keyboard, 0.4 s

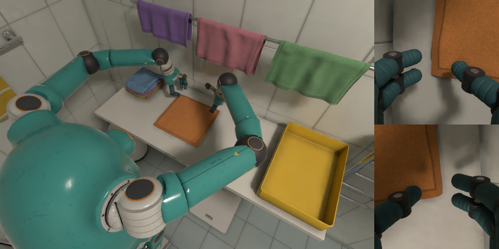R 124 753 689, -6 93 35, 58 -26 78, 31, tips 0 -25 145, 12 23 146, -12 23 146. L -49 751 796, 32 94 12, -46 27 -85, 30, tips 0 24 145, 12 -23 146, -12 -23 146. Base. Camera 1667, -2 79 61, 100 2 0

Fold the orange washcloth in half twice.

R> f21 w4 k4 q2 j6 x9 thumb 0 1 1 index 0 -1 1 middle 0 -1 1 L> d2 f21 w4 k7 e2 j2 x5 thumb 0 -2 0 index 0 2 -1 middle 0 2 -1
